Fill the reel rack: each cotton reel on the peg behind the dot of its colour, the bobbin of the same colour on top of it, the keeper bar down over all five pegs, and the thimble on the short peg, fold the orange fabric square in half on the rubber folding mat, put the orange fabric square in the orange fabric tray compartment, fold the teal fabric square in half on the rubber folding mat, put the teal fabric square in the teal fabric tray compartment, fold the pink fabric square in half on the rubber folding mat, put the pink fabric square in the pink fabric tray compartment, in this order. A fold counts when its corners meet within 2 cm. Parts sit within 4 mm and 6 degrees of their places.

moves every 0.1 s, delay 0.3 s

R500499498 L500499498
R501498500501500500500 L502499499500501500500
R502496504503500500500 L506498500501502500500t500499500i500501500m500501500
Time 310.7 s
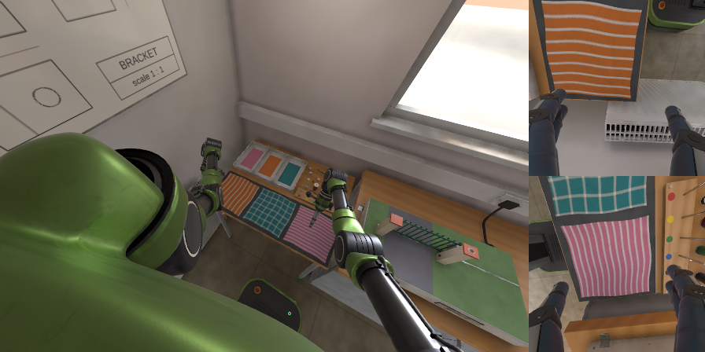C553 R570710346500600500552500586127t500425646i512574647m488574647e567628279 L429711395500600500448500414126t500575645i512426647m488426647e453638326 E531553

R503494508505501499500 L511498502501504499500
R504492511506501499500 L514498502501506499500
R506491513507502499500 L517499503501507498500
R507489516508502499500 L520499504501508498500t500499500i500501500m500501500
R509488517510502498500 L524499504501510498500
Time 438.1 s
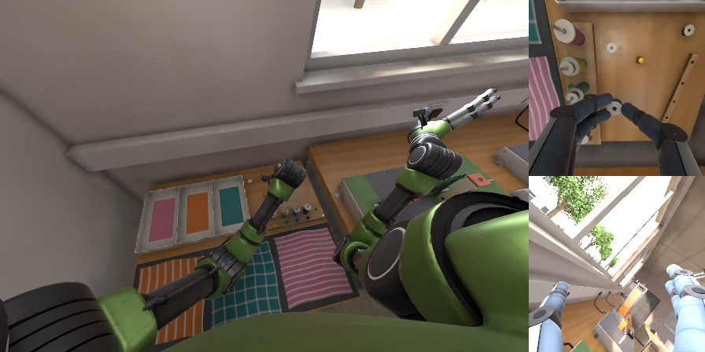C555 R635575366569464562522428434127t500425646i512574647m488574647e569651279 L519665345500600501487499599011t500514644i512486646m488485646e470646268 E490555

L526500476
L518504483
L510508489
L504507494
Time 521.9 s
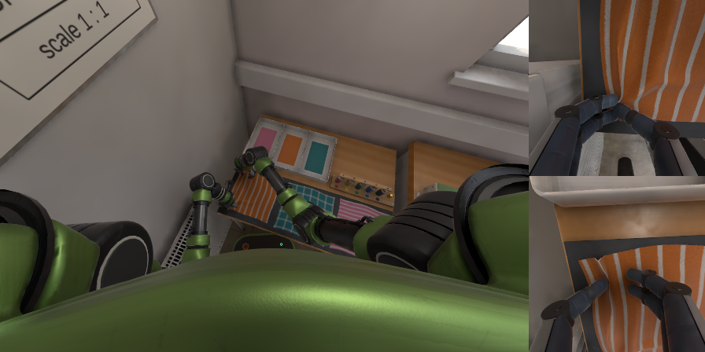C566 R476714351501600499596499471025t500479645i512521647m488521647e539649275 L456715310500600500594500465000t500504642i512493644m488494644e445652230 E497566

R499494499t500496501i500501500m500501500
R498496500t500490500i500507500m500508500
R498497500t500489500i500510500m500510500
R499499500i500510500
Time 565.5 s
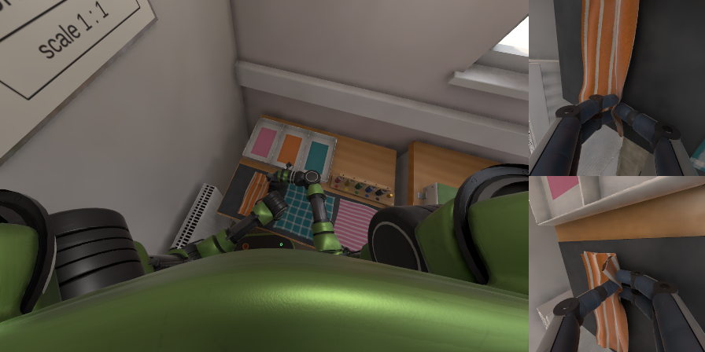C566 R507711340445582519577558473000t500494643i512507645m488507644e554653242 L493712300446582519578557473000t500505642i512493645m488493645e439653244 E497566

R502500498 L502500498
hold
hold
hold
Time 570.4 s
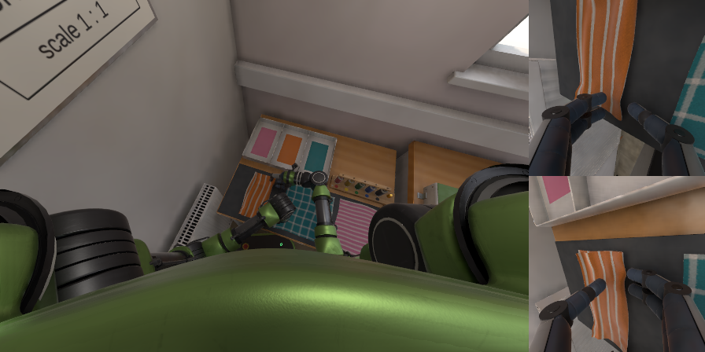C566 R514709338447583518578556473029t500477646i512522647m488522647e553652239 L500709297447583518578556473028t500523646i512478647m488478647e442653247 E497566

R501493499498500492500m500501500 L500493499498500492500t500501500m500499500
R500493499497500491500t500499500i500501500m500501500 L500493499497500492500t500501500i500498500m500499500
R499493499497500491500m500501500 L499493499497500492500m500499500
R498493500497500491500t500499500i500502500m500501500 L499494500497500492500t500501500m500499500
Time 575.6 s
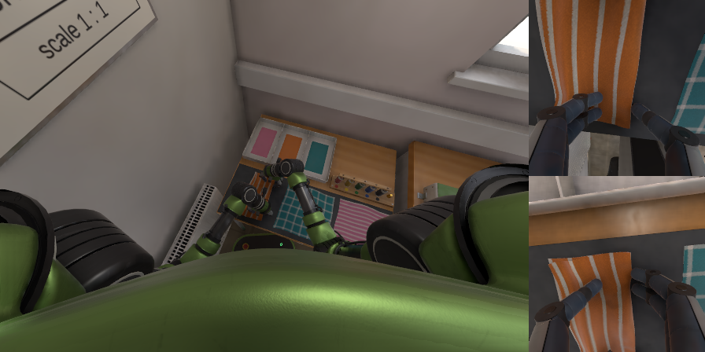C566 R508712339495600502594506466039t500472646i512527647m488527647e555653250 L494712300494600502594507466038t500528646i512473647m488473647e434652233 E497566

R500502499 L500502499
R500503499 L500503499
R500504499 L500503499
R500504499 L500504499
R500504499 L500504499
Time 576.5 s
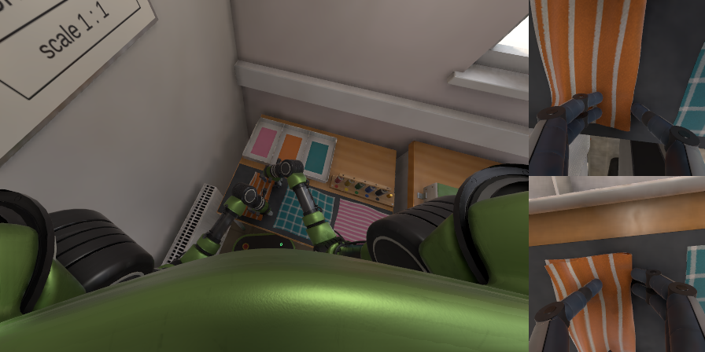C566 R508714340495600502594506466039t500472646i512527647m488527647e555653251 L494714300494600502594506466037t500527645i512473647m488473647e434652233 E497566

R500502499
Lt500502501
Ri500502500
Lt500503501
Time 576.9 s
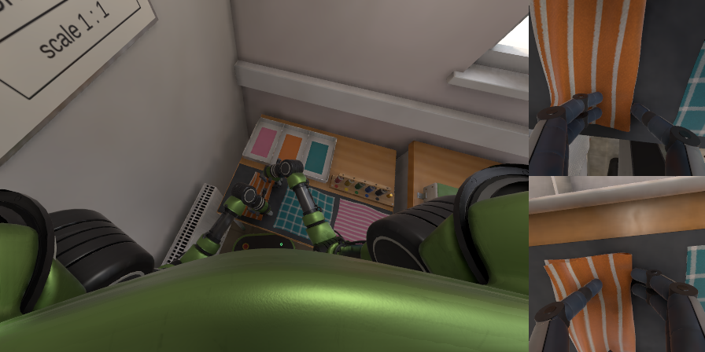C566 R508714340495600502594505466039t500472646i512527646m488527646e555653251 L494714301495600502594505465038t500528645i512473647m488473647e434652233 E497566

Rm500502501
R500502499
R500502499500500499500i500501501 L499503499500500500500
L499503499500500499500
R500503499499500498500 L499502499499500498500t500503502
R500502499499500498500
hold
R500502499 L500503499500500500500t500504501
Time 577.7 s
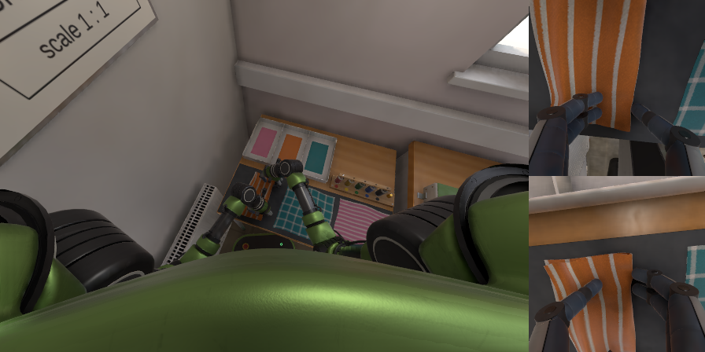C566 R508714340496600502594504466039t500472646i512528646m488527646e554653251 L494714301496600502594504465038t500528645i512473647m488473647e434652233 E497566

hold
L500502499
Rm500502501
Lt500504500
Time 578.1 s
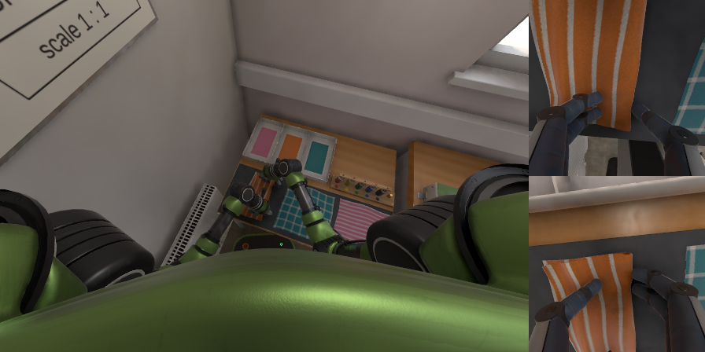C566 R508714340498600501594502466039t500472646i512528647m488527646e554653252 L494714300498600501594502465038t500528646i512473647m488473647e435652232 E497566

hold
Lt500504500
hold
Rt500501499m500501500 Lt500501500i500501499m500501499
R500502499t500505499i500497500m500497500 L500502500t500497499i500504499m500504499
R499502499t500508498i500494499m500494499 L499502500t500493499i500507499m500506499
R498502500t500511497i500491498m500491498 L498502500t500488497i500509498m500509498
R497502500500500501500t500511496i500489497m500489497 L497502501500500501500t500487497i500509498m500508498
R496502501t500509497i500490498m500491498 L496501501t500489497i500508498m500508498
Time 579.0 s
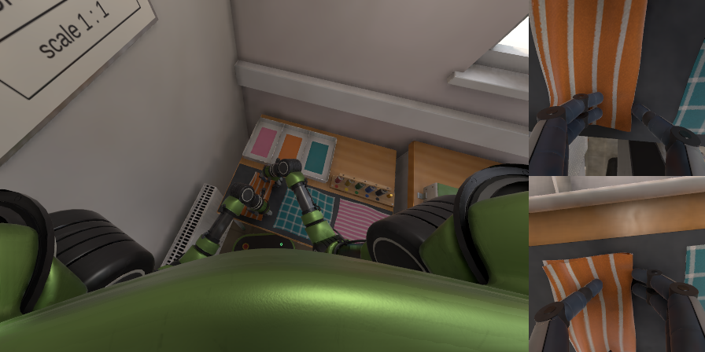C566 R508714340498600501594502466036t500475645i512527647m488527646e554653252 L494714301498600501594502465036t500528645i512475646m488475646e435652232 E497566

R497501501t500506499i500493499m500493499 L497501501t500493499i500507499m500507499
R497500501501500501500t500504500i500495500 L497501500501500501500t500495499i500506499
R498501500t500504500i500495500m500495500 L498501500t500496499i500505499m500505499
R497502500t500504499i500495499m500496499 L498502500t500496500m500504500
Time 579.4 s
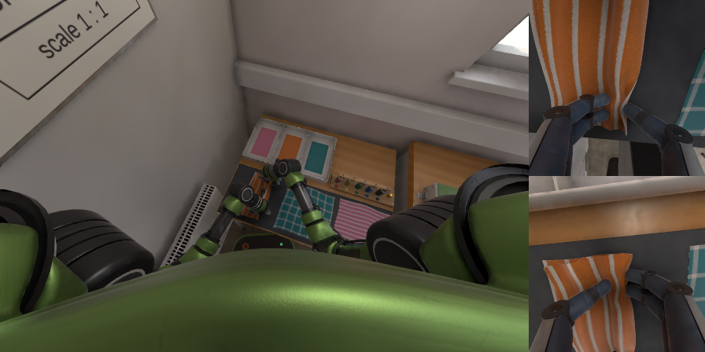C566 R507715340498600501594503466016t500486641i512518644m488518644e554653252 L493715301497600501594503465015t500516642i512484644m488483644e435652232 E497566

R497502500500500501500t500503500i500496500m500497500 L498502500t500497500i500503500m500502500
Rt500500501i500498500m500499500 L497502500t500500501i500501501m500500501
Rt500497502i500500501m500501501 Lt500501501i500499501m500498501
Rt500496502i500500501m500502501 Lt500502502i500498502m500497502
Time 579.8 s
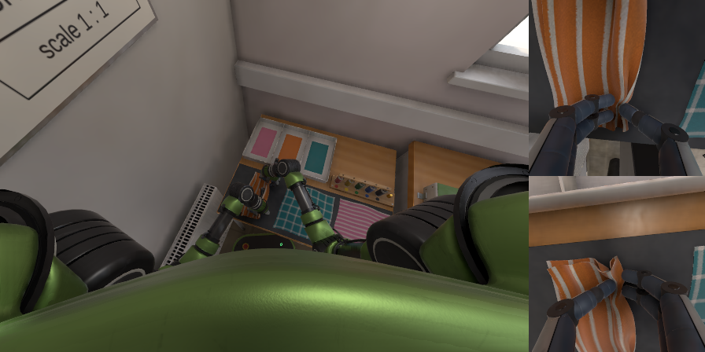C566 R506715340497600502594504466005t500491641i512514644m488512644e554653253 L492715301496600502594504465004t500511642i512490643m488490644e435652232 E497566

Rt500496502i500501502m500503502 Lt500503502i500497502
Rt500496502i500502502 Lt500503502m500497501
Rm500503502 Lm500498501
Lt500503502i500497501m500498501
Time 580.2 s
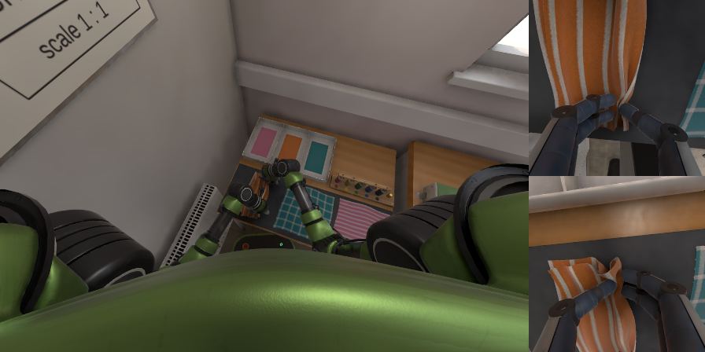C566 R505715341496600502594504466007t500489643i512514644m488512644e554653253 L492715302497600502594504465006t500513643i512490645m488489645e434652232 E497566

Rt500498501 Lm500498501
Rt500498501
Rt500501500i500498500m500500501 Lt500500501i500501500m500501500
R499503500t500506498i500495499m500497499 L498503500t500496499i500504499m500504499
R498503500t500510496i500492498m500493498 L497503501t500492497i500507498m500507498
R497503501i500492498 L496503501t500491497i500507498m500507498
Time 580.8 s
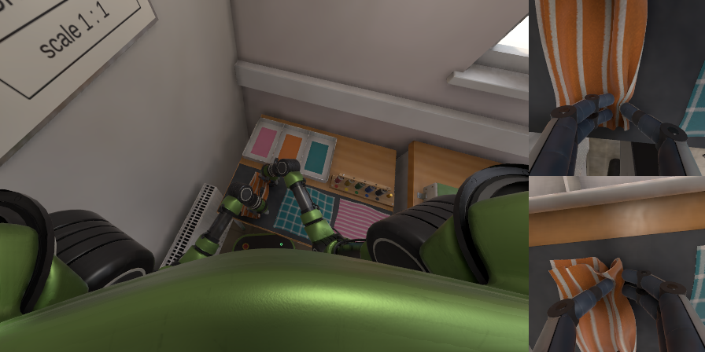C566 R505714341496600502594504466010t500487644i512515645m488513645e554653253 L492714302497600502594504465008t500513644i512488645m488488645e435652232 E497566

Ri500493498m500494498
Rt500504498m500494498 Lt500494498i500504499m500504499
Rt500504499 Lt500494498i500504499
Ri500494499 Lm500503499
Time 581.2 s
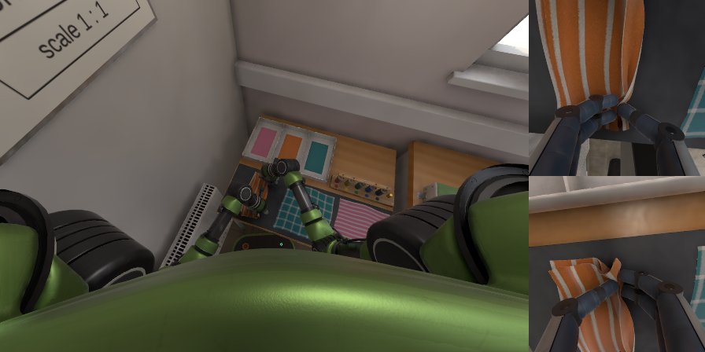C566 R505715341496600502594504466000t500494642i512511645m488511645e553653254 L491715302497600502594504465000t500508642i512494644m488494644e434652232 E497566

Lt500494498m500503499
Li500504499
Rt500505498i500493498m500493498
Lt500493498m500503499
hold
Li500504498m500504499
R498499500 L498499500t500493497i500505498
R498495500 L497495500
R497488500 L496488501t500493497
R496481500 L497481501m500504498
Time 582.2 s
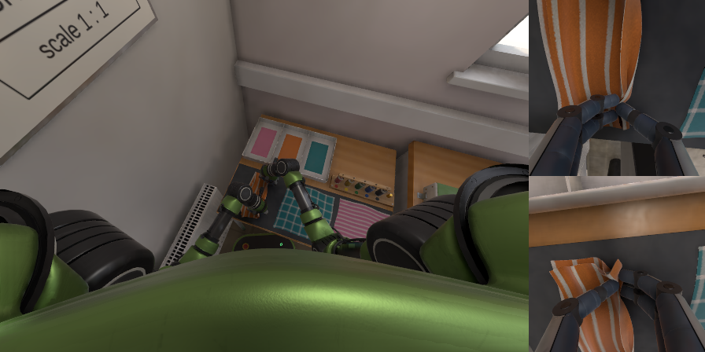C566 R505715341496600502594504466000t500494642i512511645m488510645e553653254 L491715302496600502594504465000t500508643i512495644m488495644e435652232 E497566

R496475500 L497475501
R496471501501500499500 L497472501i500505498m500505498
R497470503 L497470503501500499500
R498470504501499498500t500506498 L498470505502499499500
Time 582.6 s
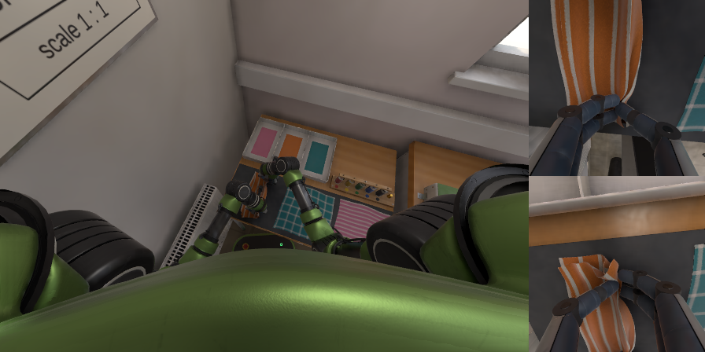C566 R504710341496600502594504466000t500494642i512510645m488509645e554653253 L490710302496600502594504465000t500506643i512495644m488495644e435651231 E497566

R499470506501499498500 L500470506502499498500
R500471507502499498500i500493498 L501471506502499498500
R501471509502500498500m500493498 L502471507
R503472510502500498500 L503472508502500498500
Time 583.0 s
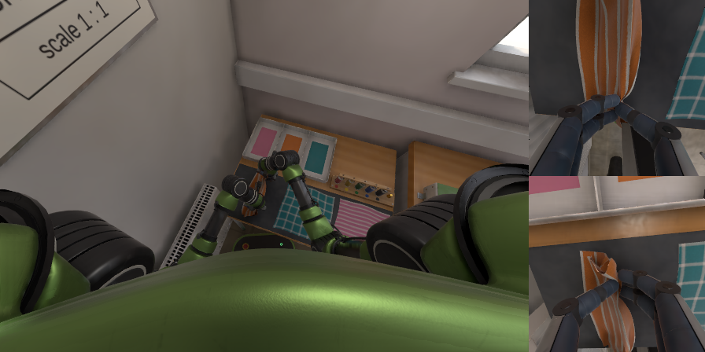C566 R503698343498600503594503467000t500494642i512510645m488509645e553653256 L489698304498600503594503466000t500506643i512495644m488495644e435652231 E497566

R504472511501500498500t500507497i500492497 L504473509
R504473511501499498500m500493497 L504474510501500498500
R504478509 L504477509501499499500
R503483507501500499500m500492497 L503482507501499499500
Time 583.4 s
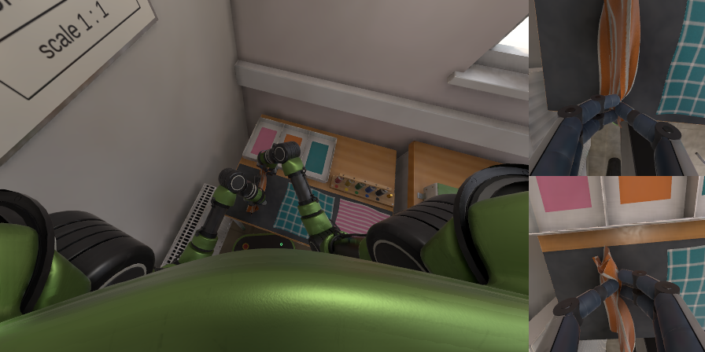C566 R504688346500600505594502467000t500494643i512510646m488509646e551653260 L490688307500600505594502467000t500506643i512495644m488495644e437652234 E497566

R503489504 L502489504
hold
L500498499
hold
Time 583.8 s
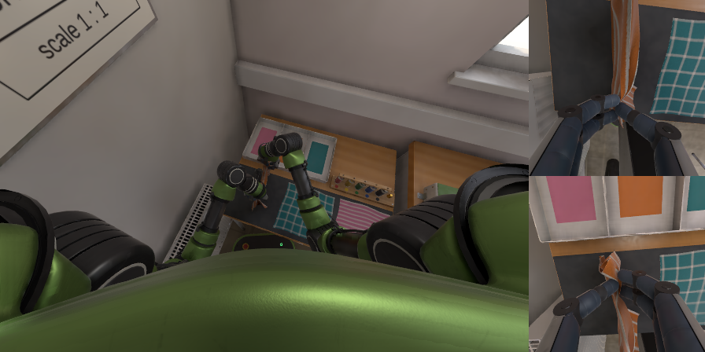C566 R505682349502600506594501467000t500494643i512509646m488509646e550653263 L491682310502600506595501467000t500506643i512495644m488495644e439653237 E497566

hold
hold
hold
hold
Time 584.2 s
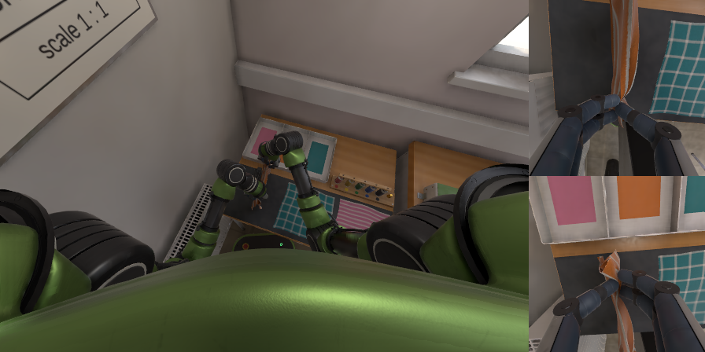C566 R505681350502600506594500467000t500494643i512509646m488509646e550653264 L491681310502600507595501467000t500506643i512495644m488495644e439653238 E497566

hold
hold
hold
hold
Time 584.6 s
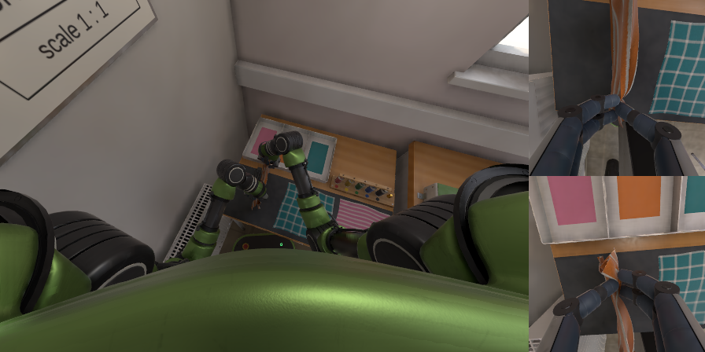C566 R505681350502600506594500467000t500494643i512509646m488509646e550653263 L491681310502600507595501467000t500506643i512495644m488495644e439653238 E497566

hold
hold
hold
hold
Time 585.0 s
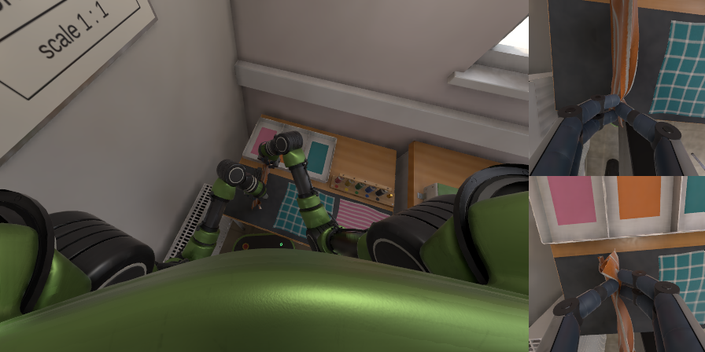C566 R505681350502600506594500467000t500494643i512509646m488509646e550653264 L491681310502600507595501467000t500506643i512495644m488495644e439653238 E497566

hold
hold
hold
hold
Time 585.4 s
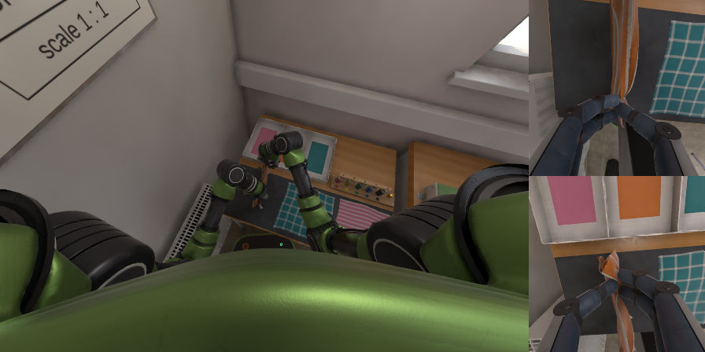C566 R505681350502600506594500467000t500494643i512509646m488509646e550653263 L491681310502600507595501467000t500506643i512495644m488495644e439653238 E497566

hold
hold
hold
hold
hold
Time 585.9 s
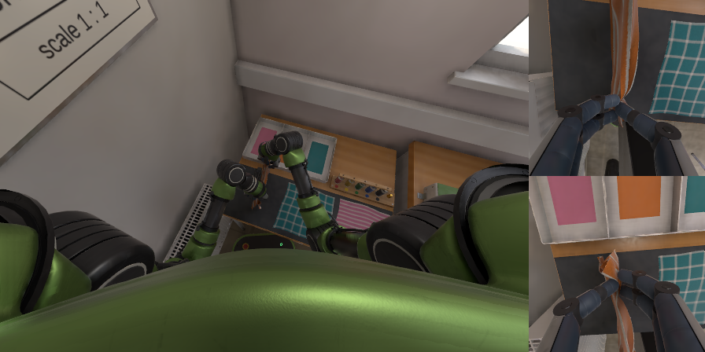C566 R505681350502600506594500467000t500494643i512509646m488509646e550653263 L491681310502600507595501467000t500506643i512495644m488495644e439653238 E497566

hold
R500499502 L501499502
R500498506 L501499506
R501497511501500499500 L502498510
R502497515 L502497514501500500500
R503496519 L503496518
R504495522502500500500 L504496522502500499500
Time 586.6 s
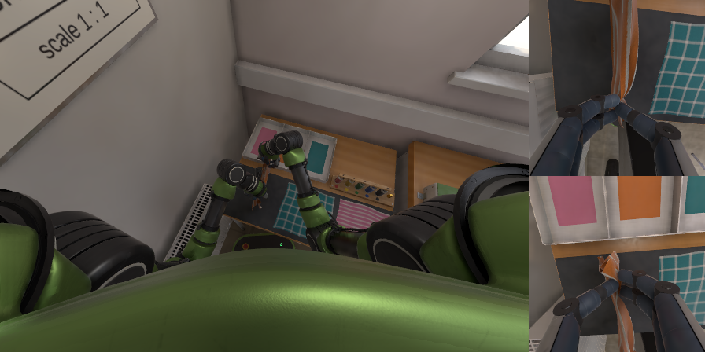C566 R505681351502600506594500467000t500494643i512509646m488509646e549652264 L491681311502600507595501467000t500506643i512495644m488495644e440653239 E497566

R504495526 L505495526
R504494529503500499500 L505495529503500499500
R504493531503500499500 L504495530503500499500
R505494531504500499500 L504495531503500499500
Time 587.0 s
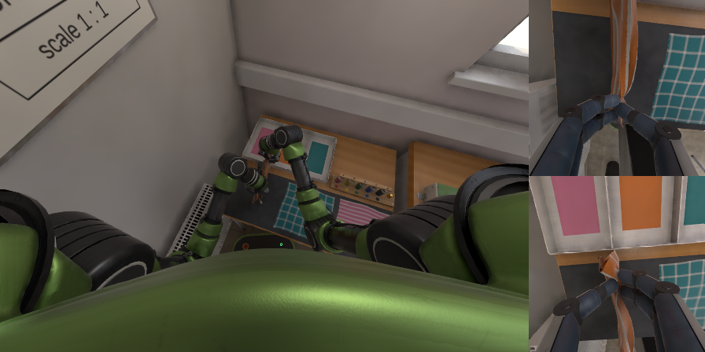C566 R506680358503600508594500467000t500494643i512509646m488509646e548651271 L493680319502600508595500467000t500506643i512495644m488495644e443653246 E497566

R505494532504500499500 L504495531503500499500
R505495532504500499500 L505496531503500499500
R505496532503500499500 L505497532503500499500
R505497531503500499500 L505498532503500499500
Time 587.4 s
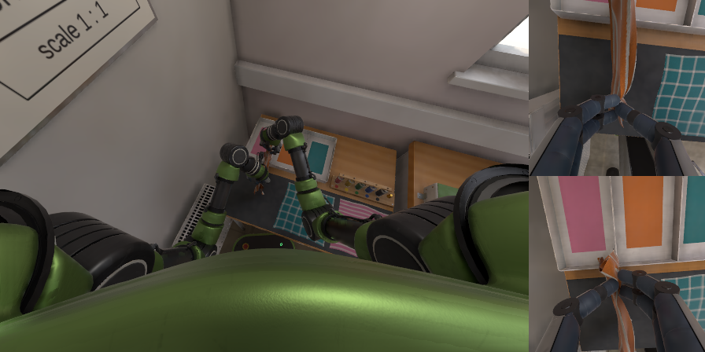C566 R508678369504599511594500467000t500494643i512509646m488509646e546649280 L494678330504599511595500467000t500506643i512495644m488495644e447653255 E497566

R505498531503500499500 L505498532503500499500
R505498531503500499500 L506499531503500499500
R506499532503500499500 L506499532503500499500
R506499532503500499500 L506500532503500499500
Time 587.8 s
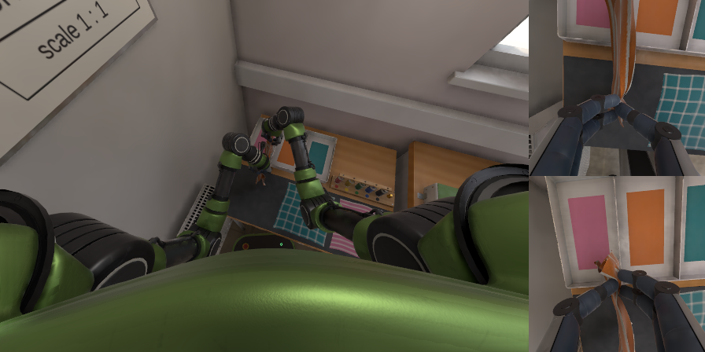C566 R510677380505599514595500467000t500494643i512509646m488509646e545647286 L496677340505599514595500467000t500506643i512495644m488495644e449652262 E497566

R505499532 L505499532
R505499532 L505499531
R505499532 L506499531
R506499532 L506499532
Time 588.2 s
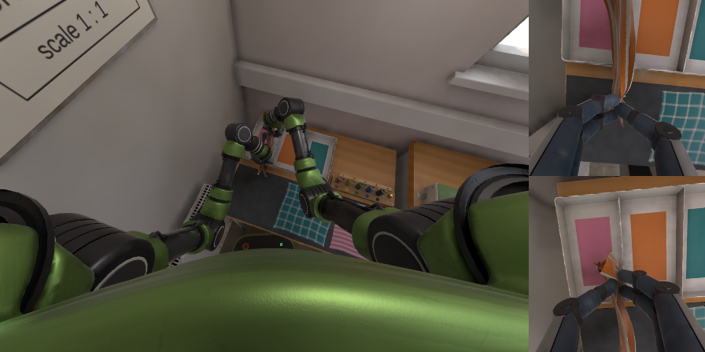C566 R512677393506598518595500467000t500494643i512509646m488509646e544642296 L498677353506598517595500467000t500506643i512495644m488495644e452649273 E497566

R505499532 L506499532
R505499532 L505499531
R505500531 L505500531
R506502530 L505502530
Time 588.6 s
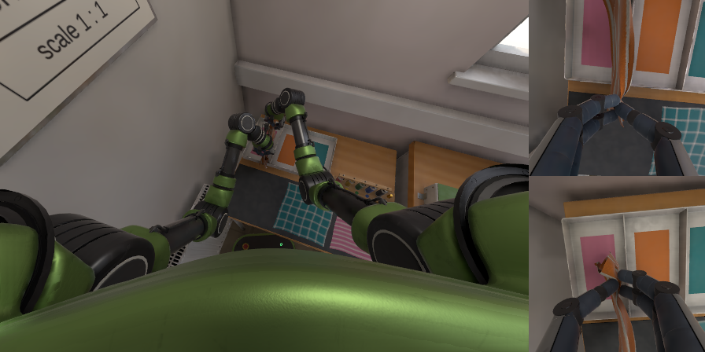C566 R514677405506598518595500467000t500494643i512509646m488509646e543635306 L501677365506598517595500467000t500506643i512495644m488495644e455645283 E497566

R505507525 L504508525
R504513518 L503514518
R502516509 L502517509
R501516503 L501517503
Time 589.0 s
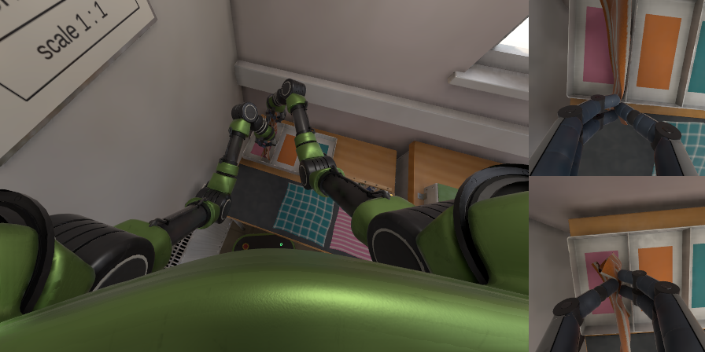C566 R516678416506598518595500467000t500494643i512509646m488509646e543627316 L503678376506598517595500467000t500506643i512495644m488495644e458640292 E497566

R500514499 L500514499
R499511499 L499511498
L499506499
hold
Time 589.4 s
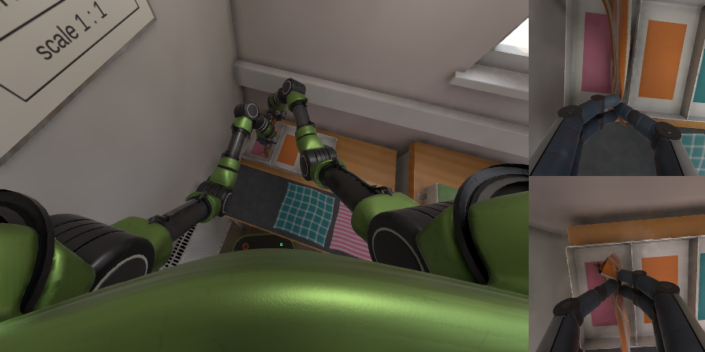C566 R517684420506598518595500467000t500494643i512509646m488509646e543625318 L503684380506598517595500467000t500506643i512495644m488495644e458639293 E497566

L500500499
R500499498
hold
hold
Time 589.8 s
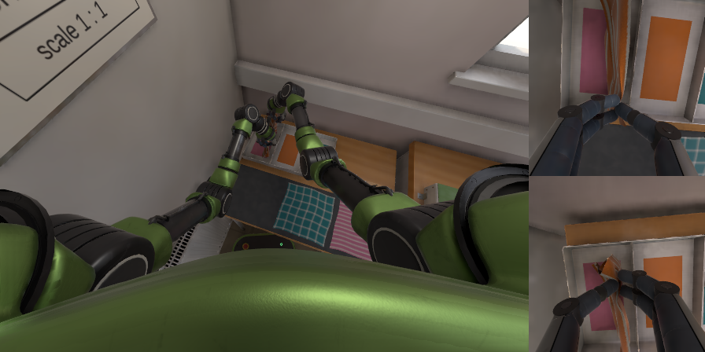C566 R516686420506598518595500467000t500494643i512509646m488509646e543625319 L503687380506598517595500467000t500506643i512495644m488495644e458639293 E497566

hold
hold
R500498498
hold
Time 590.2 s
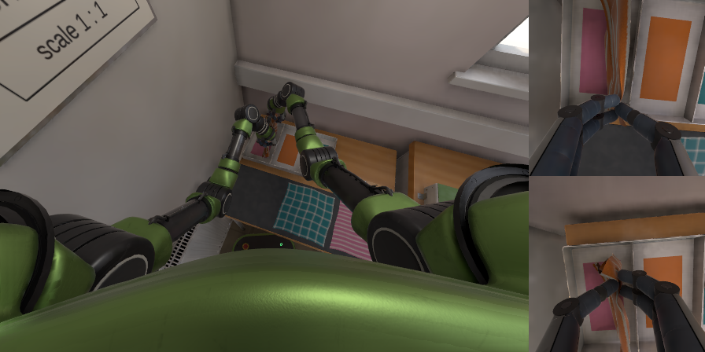C566 R516686420506598518595500467000t500494643i512509646m488509646e543625318 L503687380506598517595500467000t500506643i512495644m488495644e458640293 E497566

hold
hold
R501501498 L501500499
R503502498 L503501498
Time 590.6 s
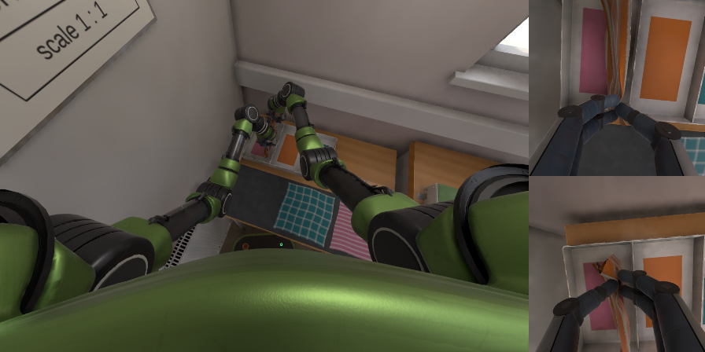C566 R516686420506598518595500467000t500494643i512509646m488509646e543625318 L503687380506598517595500467000t500506643i512495644m488495644e458640293 E497566

R505503497 L505503497
R507504496 L507504497
R509505495 L509505496
R511506495 L511505495
R514506494 L514506494
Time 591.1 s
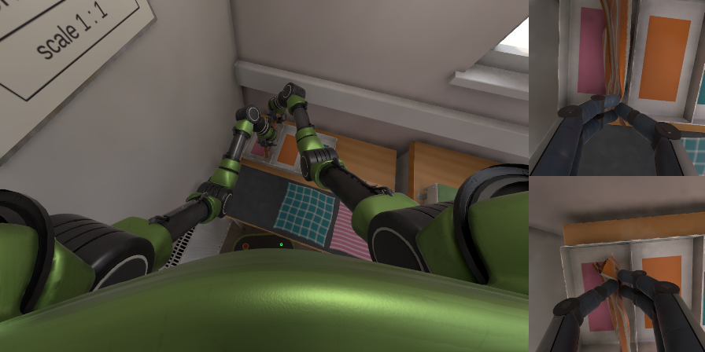C566 R518687419506598518595500467000t500494643i512509646m488509646e544626317 L505688379506598517595500467000t500506643i512495644m488495644e458640293 E497566

R516506493 L516506493
R517505492 L517505493
R517505493 L517504493
R517505493 L517505493
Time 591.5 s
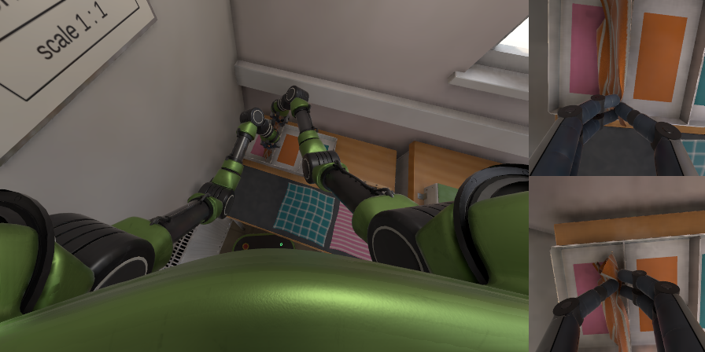C566 R523690418506598518595500467000t500494643i512509646m488509646e546628315 L509690378506598517595500467000t500506643i512495644m488495644e460640292 E497566

R516507492 L516506493
R516508492 L515508493
R515509493 L515509494
R515510494 L514510494
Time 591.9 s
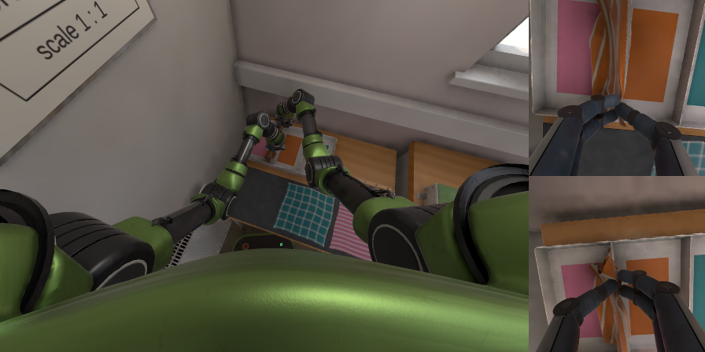C566 R528692416506598518595500467000t500494643i512509646m488509646e548630314 L515692376506598517595500467000t500506643i512495644m488495644e462640292 E497566

R515511494 L514511494
R514511494 L513512494
R513512494499500500500 L512512495
R513512494 L512512495
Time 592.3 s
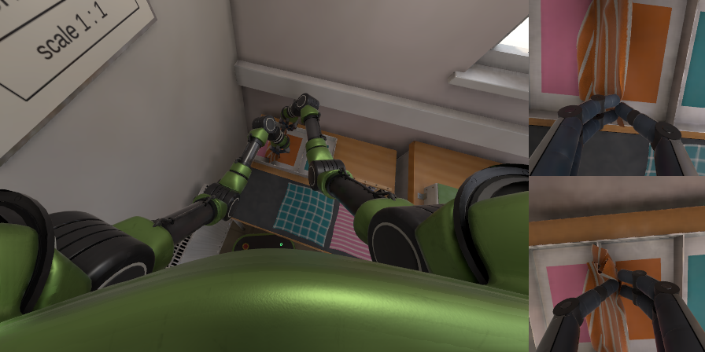C566 R534696413506598518595500467000t500494643i512509646m488509646e551632311 L521696374506598517595500467000t500506643i512495644m488495644e464639291 E497566

R513512495 L512512494499501500500
R513512494499500500500 L513512495
R513512494498500500500 L513512495499500500500
R513512494 L513512495499500500500
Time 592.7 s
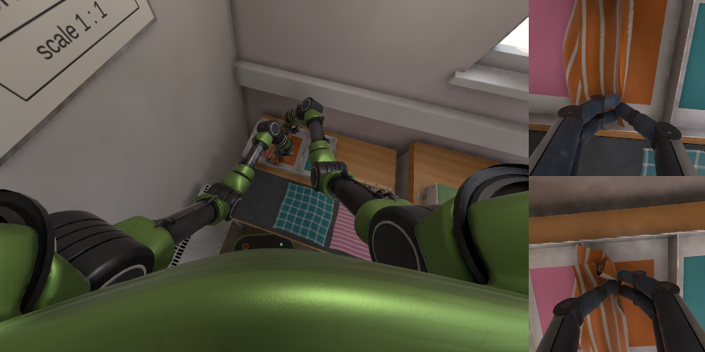C566 R539700412506598517595500467000t500494643i512509646m488509646e553633310 L525700373506598517595500467000t500506643i512495644m488495644e466639291 E497566

R513511495 L513512494
R513511494499500501500 L513511494499500500500
R513511494498501501500 L513511494
R513509494 L513509494499500500500
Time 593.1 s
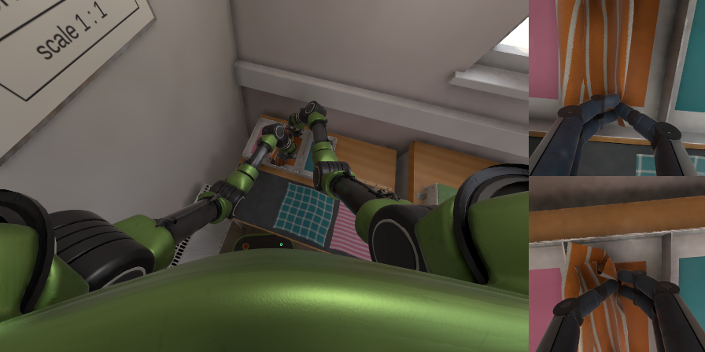C566 R543705410506599516595500467000t500494643i512509646m488509646e555633310 L530705371505599516594500467000t500506643i512495644m488495644e468637293 E497566

R512508495 L512507495
R510506495 L510505495
R508505495 L508505495
R506503496499500500500 L506504496500500500500
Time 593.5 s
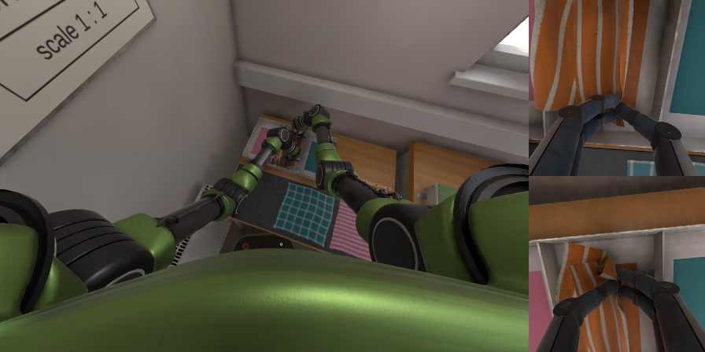C566 R548709409505599514594500467000t500494643i512509646m488509646e557632311 L535709369505599514594500467000t500506643i512495644m488495644e471635294 E497566

R505502496 L504503497
hold
hold
R499499499 L499499499500500500500
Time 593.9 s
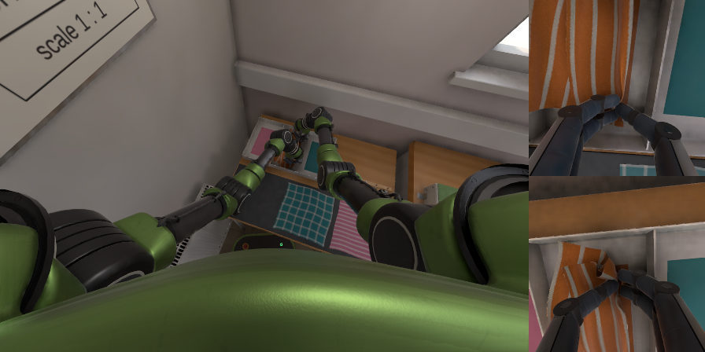C566 R551711407505599513594500467000t500494643i512509646m488509646e558633310 L538711368505599514594500467000t500506643i512495644m488495644e473634295 E497566

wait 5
L499498499
R498498499
hold
hold
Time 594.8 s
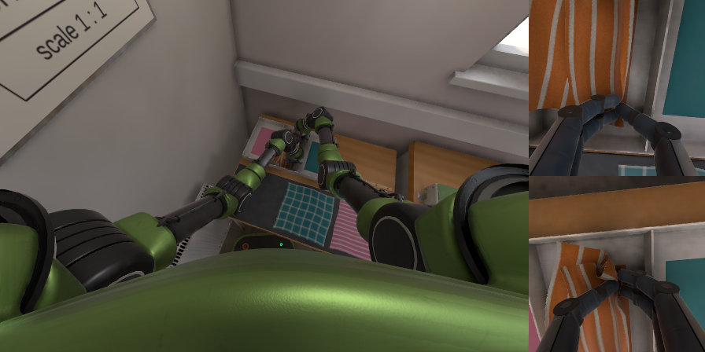C566 R552711407505599513594500467000t500494643i512509646m488509646e559632311 L538711368505599514594500467000t500506643i512495644m488495644e474634295 E497566

hold
R501497498 L500496498
R502496497 L502494498
R504494496 L503491497
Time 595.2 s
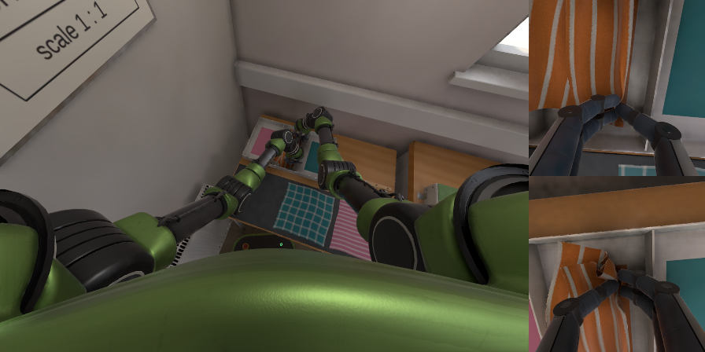C566 R552711407505599513594500467000t500494643i512509646m488509646e558632311 L538711368505599514594500467000t500506643i512495644m488495644e474634295 E497566

R505494496 L505489496
R506493496 L507490495
R507494496 L508492495
R506495496 L508494496
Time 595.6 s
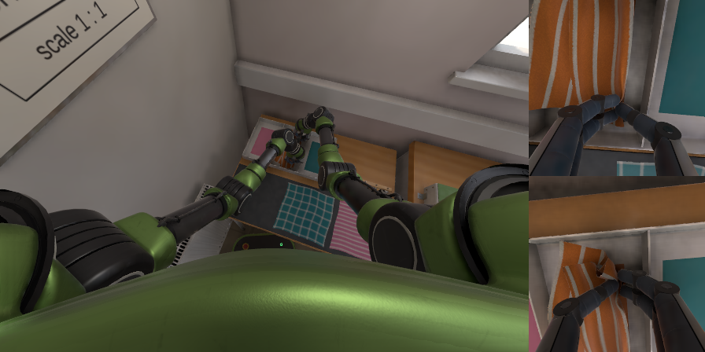C566 R553710407505599513594500467000t500494643i512509646m488509646e559633310 L539709368505599514594500467000t500506643i512495644m488495644e474634295 E497566

R505496496 L507496496
R503497497
L502499498
hold
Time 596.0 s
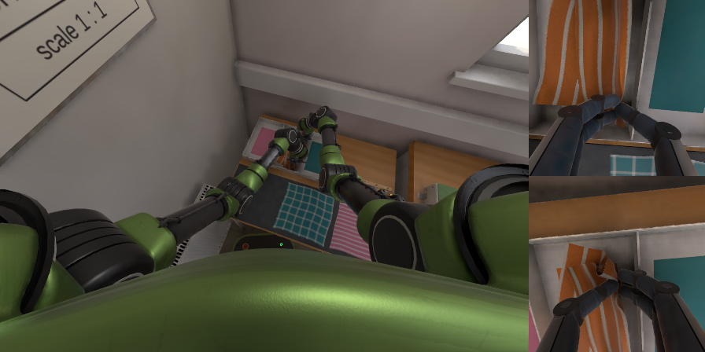C566 R555709406505599513594500467000t500494643i512509646m488509646e560634309 L542707366505599514594500467000t500506643i512495644m488495644e475634294 E497566

hold
hold
L498499499
L497498499t500498499i500501500m500501500
Lt500506501i500493501m500493501
